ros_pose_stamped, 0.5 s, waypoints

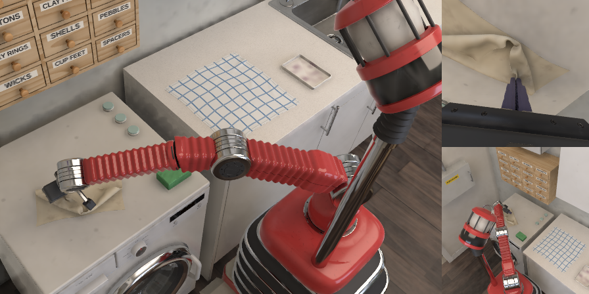R 609 612 872, 50 -4 -87, 5 100 -2, 3. Camera -255 931 2120, 42 -50 -76, -69 -72 10
pose: {position: {x: 0.6092, y: 0.6117, z: 0.8723}, orientation: {x: 0.024, y: 0.966, z: -0.016, w: 0.257}}
gripper: {position: 0.0027}

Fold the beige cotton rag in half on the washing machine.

pose: {position: {x: 0.6004, y: 0.6283, z: 0.9028}, orientation: {x: -0.113, y: 0.947, z: -0.060, w: 0.294}}
gripper: {position: 0.0055}
